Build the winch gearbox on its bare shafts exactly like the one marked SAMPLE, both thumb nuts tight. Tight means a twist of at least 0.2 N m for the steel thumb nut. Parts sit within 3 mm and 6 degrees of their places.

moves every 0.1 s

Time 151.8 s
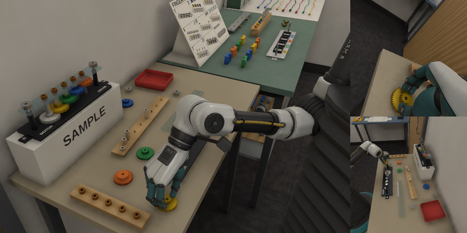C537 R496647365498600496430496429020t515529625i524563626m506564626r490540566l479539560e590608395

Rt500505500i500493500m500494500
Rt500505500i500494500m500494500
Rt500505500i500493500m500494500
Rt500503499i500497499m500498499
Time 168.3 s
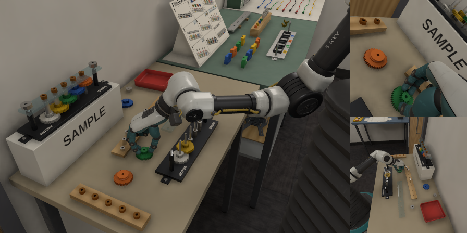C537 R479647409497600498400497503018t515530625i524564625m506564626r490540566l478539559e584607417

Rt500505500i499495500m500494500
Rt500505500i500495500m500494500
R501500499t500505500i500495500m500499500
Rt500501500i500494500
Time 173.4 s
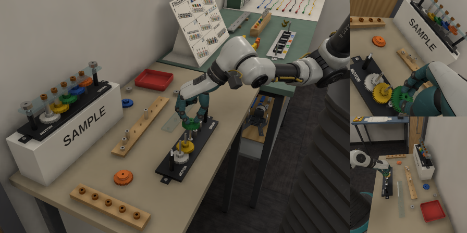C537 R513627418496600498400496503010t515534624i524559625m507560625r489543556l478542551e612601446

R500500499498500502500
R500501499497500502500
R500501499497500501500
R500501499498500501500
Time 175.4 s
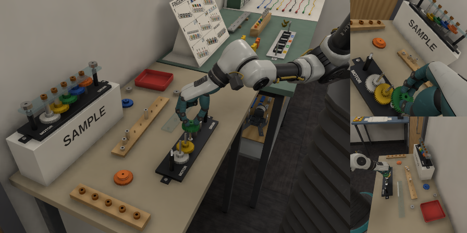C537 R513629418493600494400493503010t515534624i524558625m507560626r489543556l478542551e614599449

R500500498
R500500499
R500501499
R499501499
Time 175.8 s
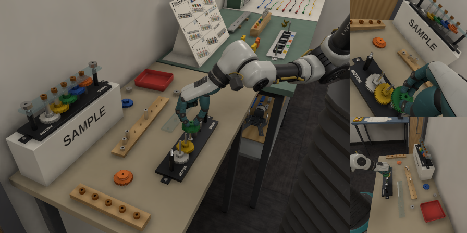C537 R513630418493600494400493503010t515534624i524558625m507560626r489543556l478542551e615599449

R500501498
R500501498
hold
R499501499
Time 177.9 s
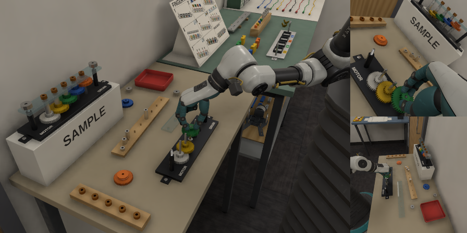C537 R513633418493600494400493503010t516534625i523559626m507560626r489543556l478542551e616600447

R500500498
R500500498
hold
R500501499
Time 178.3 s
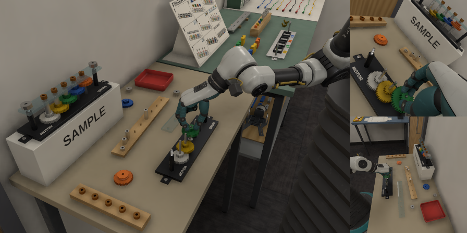C537 R513633418493600494400493503010t516534625i523559626m507560626r489543556l478542551e616601447

hold
hold
R499499498
R499500498
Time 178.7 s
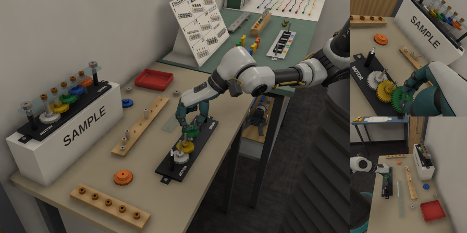C537 R513634418493600494400493503010t516534625i523559626m507560626r489543556l478542551e616601447

hold
R500501498t500509497
hold
hold
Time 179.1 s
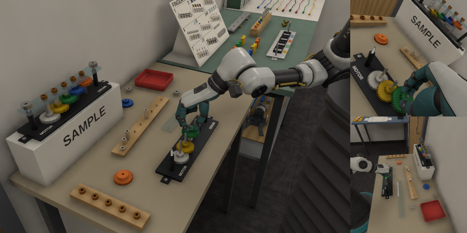C537 R513634418493600494400493503010t515534625i523559626m507560626r489543556l478542551e616601446

hold
R500500499
hold
R499500499
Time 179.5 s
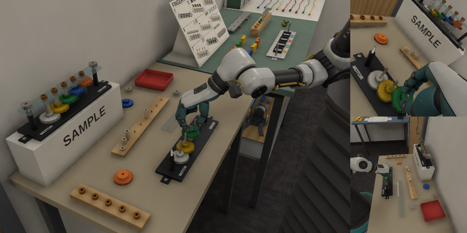C537 R513635418493600494400493503010t515534625i523559626m507560626r489543556l478542551e616601446

R499500499
R500501499
hold
R500501498
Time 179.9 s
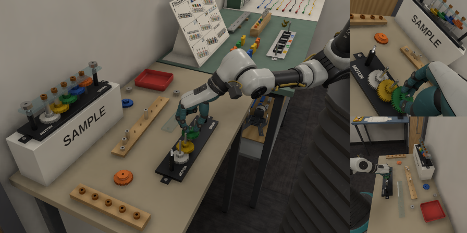C537 R513635418493600494400493503010t515534625i523559626m507560626r489543556l478542551e616601446

R499501498
R499501499
R500500499t502510497
R500500499
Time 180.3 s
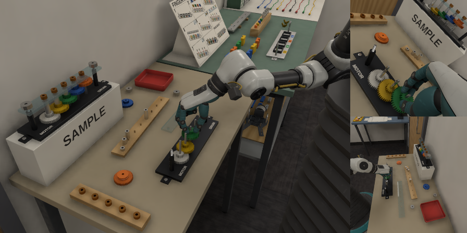C537 R513636418493600494400493503010t515534625i523559626m507560626r489543556l478542551e617601445

R500501498
hold
R500501499
R500501499
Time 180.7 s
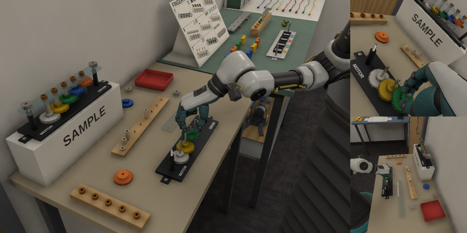C537 R513637418493600494400493503010t515534625i523559626m507560626r489543556l478542551e617601445

hold
R499501498
hold
R500501499
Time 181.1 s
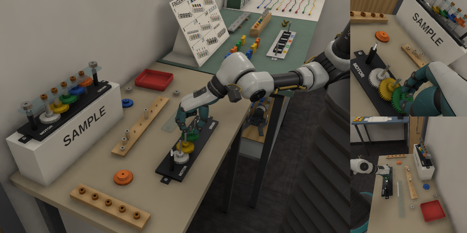C537 R513638418493600494400493503010t515534625i523559626m507560626r489543556l478542551e617602444

hold
R500501499
R499501498
R500501498
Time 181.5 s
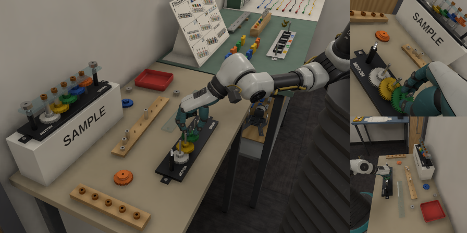C537 R513638418493600494400493503010t515534625i523559626m507560626r489543556l478542551e617602444

R500501499
hold
R500501498
hold
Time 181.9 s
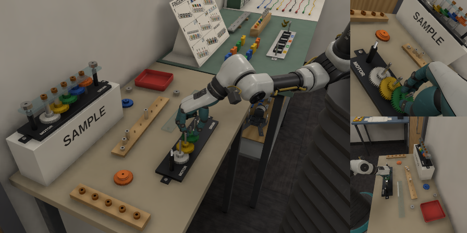C537 R513639418493600494400493503010t515534624i523559626m507560626r489543556l478542551e617602444

R500501499
R500501499
hold
R499500498
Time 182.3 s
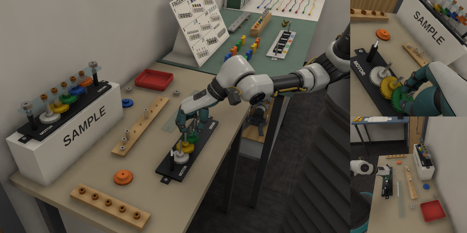C537 R513640418493600494400493503010t515534624i523559626m507560626r489543556l478542551e618602443

hold
R500501499
R500501499
hold
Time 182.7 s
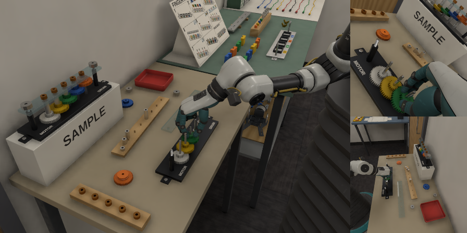C537 R513640418493600494400493503010t515534624i523559626m507560626r489543556l478542551e618602443

R500501498
hold
R500501499
R500500499
R500499498
R500500498
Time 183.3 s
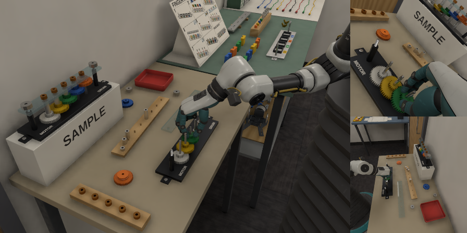C537 R513640418493600494400493503010t515534624i523559626m507560626r489543556l478542551e618602443

hold
R500501499
hold
R500501498
R500500498
hold
R499500499
hold
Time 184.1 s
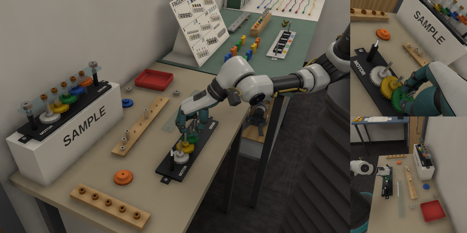C537 R513640418493600494400493503010t515534624i523559626m507560626r489543556l478542551e618602443

hold
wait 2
R498499499
hold
hold
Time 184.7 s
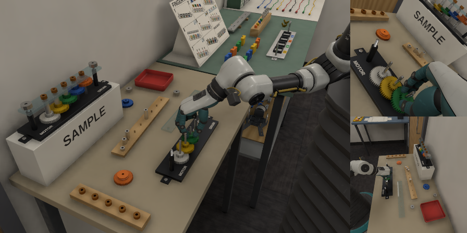C537 R513640418493600494400493503010t516534624i523559626m507560626r489543556l478542551e617602443

R499497500
R499498500
R499499499
R499500499t500509497i500496498
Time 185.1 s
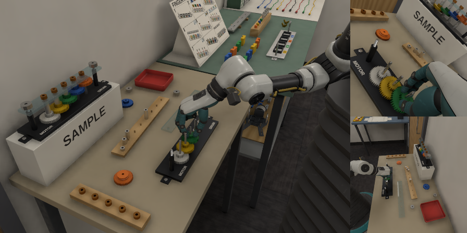C537 R513640419493600494400493503010t516534625i523559626m507560626r489543556l478542551e617602444

R500501499
R500501499
R500502499
hold
R500500499
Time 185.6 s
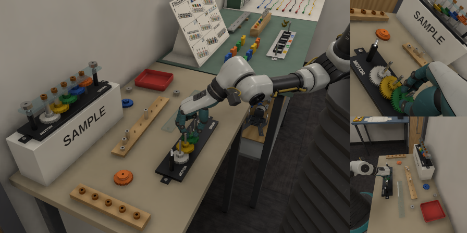C537 R513640419493600494400493503010t516534624i524559625m507559625r489543556l478542551e618602443

R501499500
hold
R501500499
R500501499
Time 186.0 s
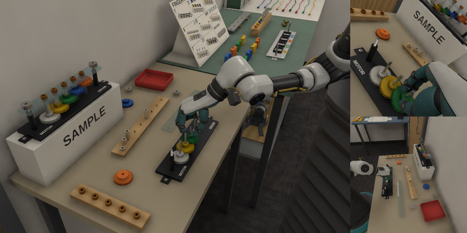C537 R513640419493600494400493503010t516534624i524559625m507560626r489543556l478542551e618602444

hold
R500502499
R501501499
R502500498
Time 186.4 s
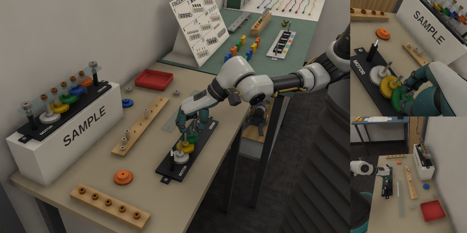C537 R514640419493600494400493503010t516534624i524559625m507560626r489543556l478542551e618602444

R500500498
hold
R500501499
hold
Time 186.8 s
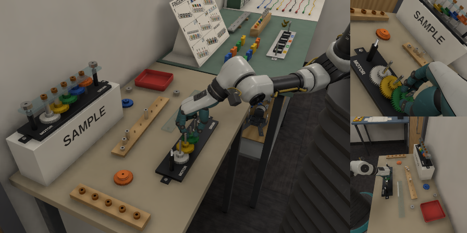C537 R513640419493600494400493503010t516534624i524559625m507560626r489543556l478542551e618602443

hold
R501500497
R501499497
R501499497
R500498496
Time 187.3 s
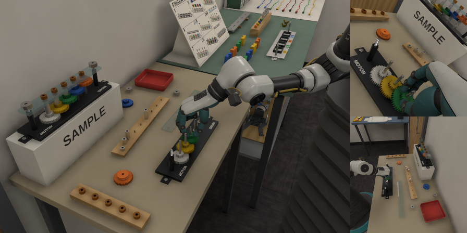C537 R514640418493600494400493503010t515535624i524559625m507561626r489543556l478542551e618602443

R499498497
hold
R499499498
R499500498
hold
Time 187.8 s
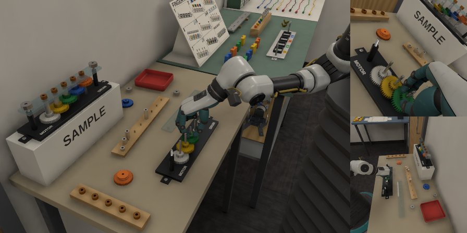C537 R514640418493600494400493503010t515535624i524559625m507561626r489543556l478542551e618603443

R499501498
R499500497
R498499496
R498499498
hold
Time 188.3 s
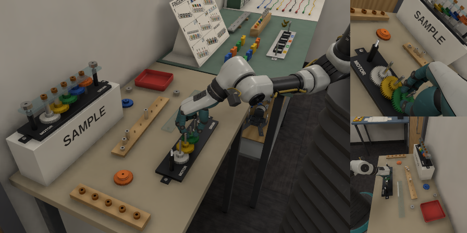C537 R513640418493600494400493503010t514534624i524558625m507560626r489543556l478542551e617603442

R499500499
hold
R499501499
R498500498
R498499498t503509498m499495498
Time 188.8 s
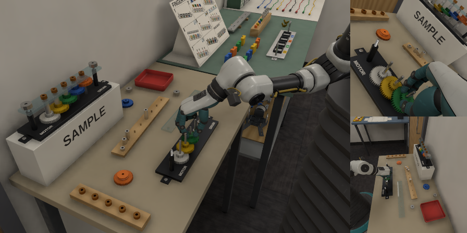C537 R513640418493600494400493503010t515534624i524558625m507560626r489543556l478542551e617602443

R499499499
hold
R499500499
R499501499
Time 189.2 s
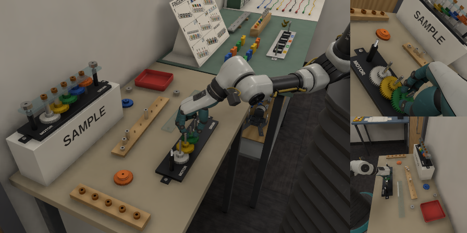C537 R513640418493600494400493503010t516534624i524558625m506559625r489543556l478542551e617602443

hold
R499501498
R498500499t500509498m500496499
R498499500
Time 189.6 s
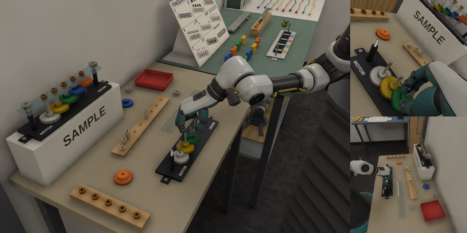C537 R513640418493600494400493503010t516534624i524558625m506559625r489543556l478542551e617602443

R499500500
hold
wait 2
R499500500
R499499500
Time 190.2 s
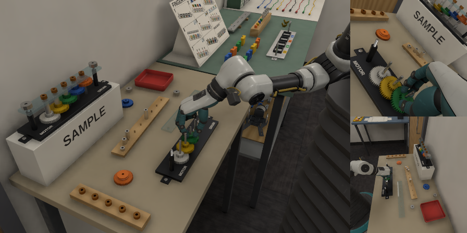C537 R513640419493600494400493503010t516534625i524558625m506559626r489543556l478542551e617602444

hold
R500500500
hold
R500501499
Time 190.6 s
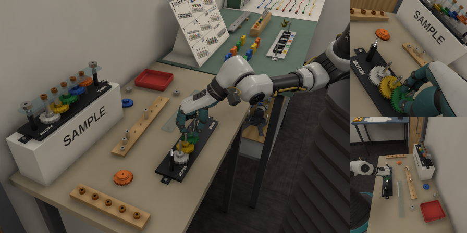C537 R513640419493600494400493503010t516534625i524559625m506559626r489543556l478542551e617602444

Rt499509497
R500500500
R500499500
hold
R500500499
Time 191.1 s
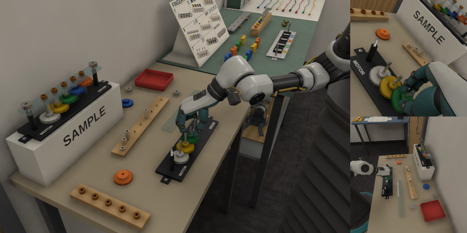C537 R513640419493600494400493503010t516534624i524559625m506559626r489543556l478542551e618602444

R500501499
hold
R500502500
R501501500
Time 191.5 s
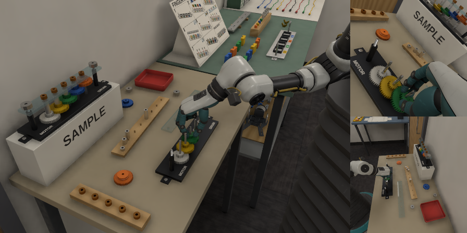C537 R513640419493600494400493503010t516534624i524559625m506559626r489543556l478542551e618602444

R501500499
R500500499
hold
R500501499
Rt498508498i498495499
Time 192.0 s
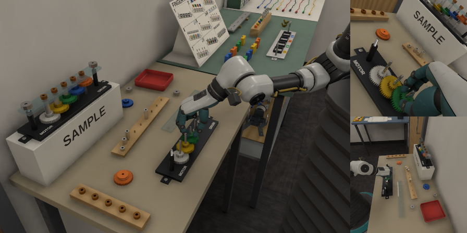C537 R513640419493600494400493503010t516534624i524559625m506559626r489543556l478542551e618602444

R500502499
R501501499
R502500498500500499500
R502500498
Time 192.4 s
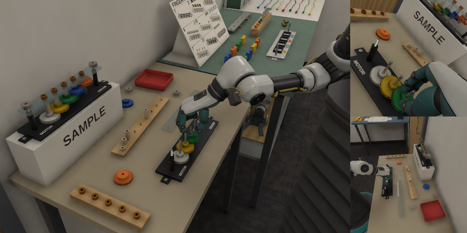C537 R514640419493600494400493503010t515535624i524559626m506560626r489543556l478542551e618602444

R502499498
R500498498
R500499498
R500500498m500494497
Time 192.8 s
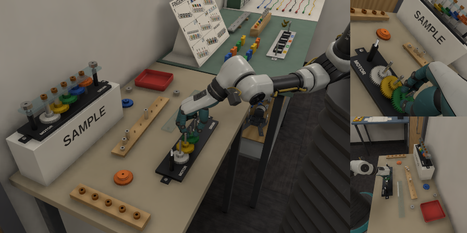C537 R514640418494600494400494503010t514535624i524559626m506560626r489543556l478542551e618602443

hold
R500501499
hold
R501500498
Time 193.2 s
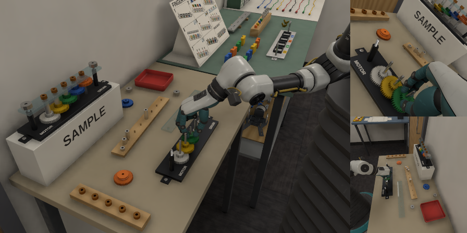C537 R514640418493600494400494503010t514535624i524559626m506560626r489543556l478542551e618602443

R500499497
R499499497t502507498
hold
R499498498
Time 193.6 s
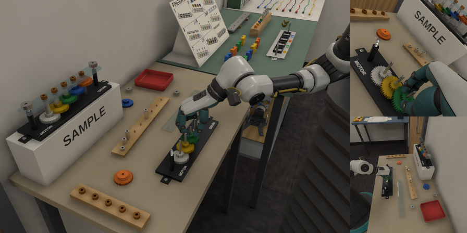C537 R513640418494600494400494503010t513534624i523559625m506560626r489543556l478542551e618603442

hold
R500499499
R500500499
hold
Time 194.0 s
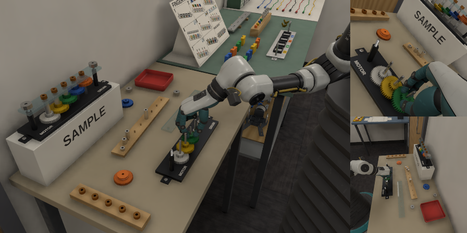C537 R513640418494600494400494503010t514534624i523559625m506560626r489543556l478542551e618602443

R499501498
hold
R499500499
R499499499
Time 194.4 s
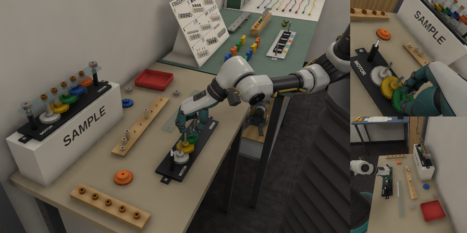C537 R513640418494600494400494503010t514534624i523558625m506560625r489543556l478542551e617602443

hold
hold
R499500499
R500501499
R499501499
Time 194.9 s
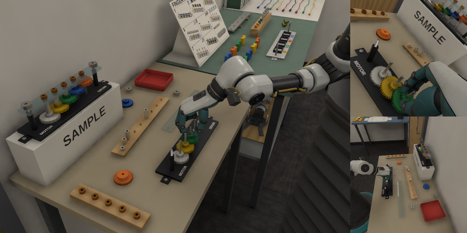C537 R513640418493600494400494503010t514534625i523558625m506559625r489543556l478542551e617602443

Rt502509497
R500499500
R499499499
hold
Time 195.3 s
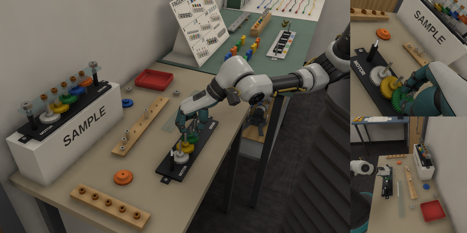C537 R513640418494600494400494503010t515534624i523558625m506559625r489543556l478542551e617602443

R499500498t501507498m501497499
Rt501509498
R500501499
Rm500496499
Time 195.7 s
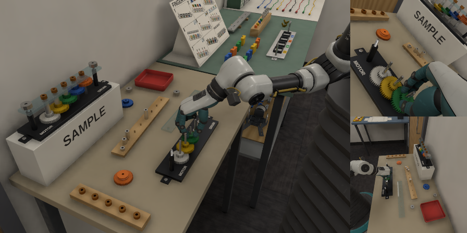C537 R513640418493600494400494503010t515534624i523558625m507559625r489543556l478542551e617602443

R500500498
hold
R500499499
R500498499
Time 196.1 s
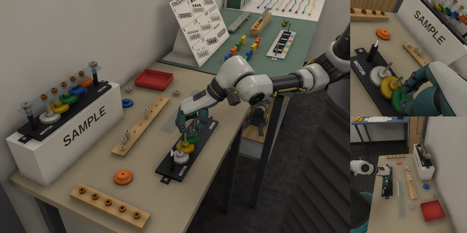C537 R513640418494600494400494503010t515534625i523559625m506560626r489543556l478542551e617602443

R500498498
R500499498
R500500498
R500501498
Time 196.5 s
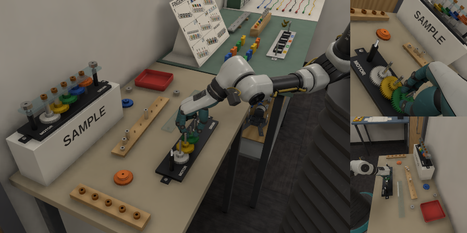C537 R513640418493600494400494503010t515534625i523559625m506560626r489543556l478542551e617602443

R500501499
R500502499
R500501498
R500500499
hold
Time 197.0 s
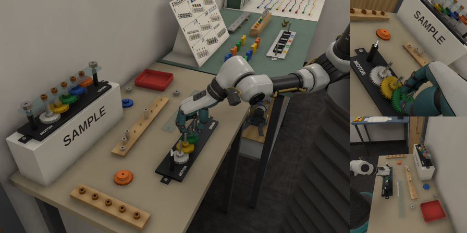C537 R513640418493600494400494503010t515534625i523559625m506560626r489543556l478542551e617602443

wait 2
R501501499
hold
R500501499
R500500498
R501500499
hold
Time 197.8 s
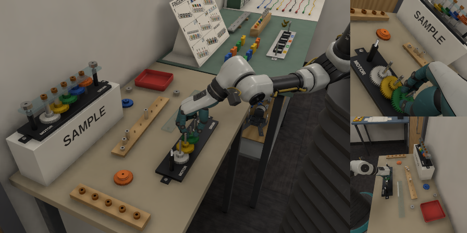C537 R513640418493600494400494503010t515534624i523559626m506560626r489543556l478542551e618602443

hold
R500501499
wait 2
R500500498
R500499499
hold
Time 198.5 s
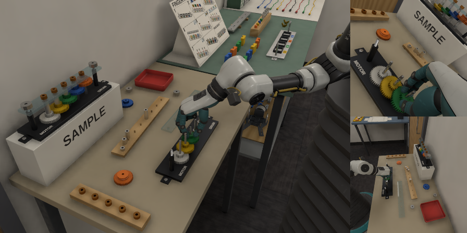C537 R513640418494600494400494503010t515534624i523559626m506560626r489543556l478542551e617602443

R499498498
hold
R500499498
hold
hold
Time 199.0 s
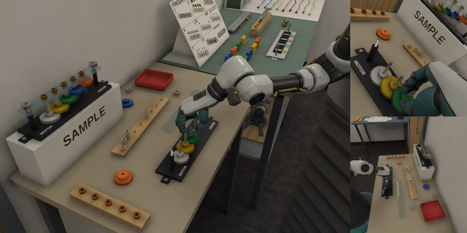C537 R513640418494600494400494503010t515534625i523559626m506560626r489543556l478542551e617602443

Rt500504499i500497499m500497499
Rt501500500i500499500m500499500
Rt500498500i500502500m500502500
Rt500496500i500505500m500504500
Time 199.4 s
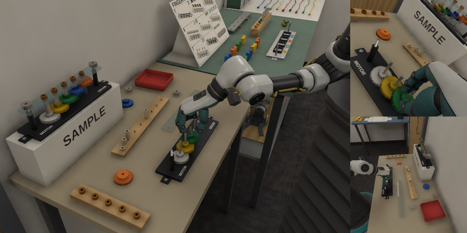C537 R513640418494600494400494503013t515532625i524560626m506561626r489543556l478542551e617602443

Rt500491500i500509500m500509499r500499502l500499501
Rt501491500i500509500m500509499r501496503l501497503
Ri500505500m500506499r500499505l501498505
Rt500498500i500501500m500501500r500499503
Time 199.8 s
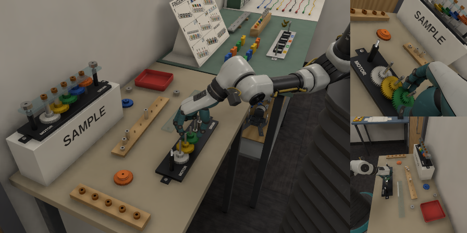C537 R513640418494600494400494503031t515524625i524569626m506570625r490541560l479539554e618602443

Rt500501500m500498500r500501505l500500502
Rt500502500r500499505l500501503
Rr500499505
Rr500500502l500500503
